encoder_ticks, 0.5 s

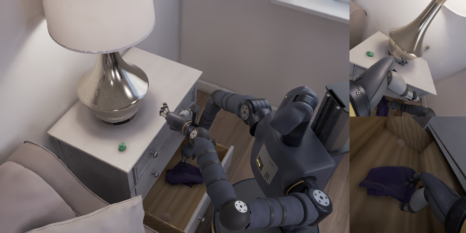R joints 13 59 -96 50 49 40 18, 247 -494 205, 6 4 -100, 87 49 7, 57, tips 15 11 124, 24 83 125, 6 82 125, -10 40 66, -22 39 59. L joints 113 5 -92 100 67 -22 131, 386 -289 930, -42 -85 -33, -91 41 10, 96, tips 15 12 123, 24 -106 124, 6 -106 125, -10 -40 66, -21 -39 59. Torso joints 375. Camera 692 662 2007, -19 -63 -75, -96 28 1
2192,2719,953,2619,2609,2505,2255,57,15,11,124,24,83,125,6,82,125,-10,40,66,-22,39,59,3330,2106,1002,3184,2810,1797,3541,96,15,12,123,24,-106,124,6,-106,125,-10,-40,66,-21,-39,59,375

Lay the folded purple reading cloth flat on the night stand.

2217,2706,920,2589,2551,2515,2276,57,15,11,124,24,83,125,6,83,125,-10,40,66,-21,39,59,3329,2106,1002,3183,2810,1797,3541,96,16,12,123,24,-106,125,6,-107,125,-10,-40,66,-21,-39,59,375
